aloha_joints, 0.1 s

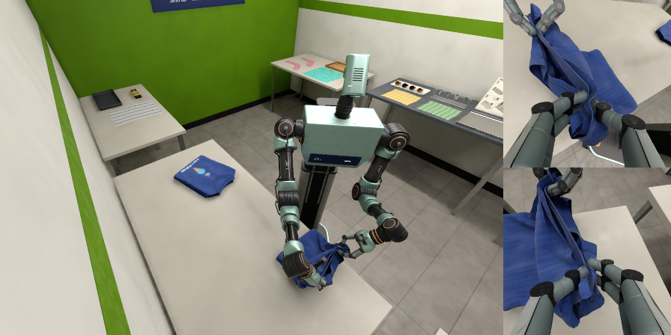R joints 41 -7 63 29 -112 -19, 567 -60 948, -21 51 -83, 85 52 10, 0, tips 0 -5 142, 12 9 146, -12 9 146. L joints 4 -7 113 39 -108 35, 430 47 947, 5 -70 -72, -95 -26 19, 0, tips 0 8 143, 12 -7 145, -12 -9 146. Torso joints 770. Base. Camera 989 -277 1895, -74 -9 -67, -12 99 0
[0.064, -0.124, 1.967, 0.684, -1.880, 0.612, 0.00, 0.000, 0.008, 0.143, 0.012, -0.007, 0.145, -0.012, -0.009, 0.146, 0.714, -0.119, 1.096, 0.504, -1.956, -0.329, 0.00, 0.000, -0.005, 0.142, 0.012, 0.009, 0.146, -0.012, 0.009, 0.146, 0.770, 0.000, 0.000, 0.000]

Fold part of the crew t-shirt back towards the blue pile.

[0.060, -0.122, 1.958, 0.684, -1.870, 0.604, 0.00, 0.000, -0.002, 0.139, 0.012, 0.000, 0.142, -0.012, -0.001, 0.142, 0.712, -0.118, 1.091, 0.503, -1.950, -0.333, 0.00, 0.000, 0.001, 0.140, 0.012, 0.001, 0.142, -0.012, 0.000, 0.142, 0.795, 0.000, 0.000, 0.000]
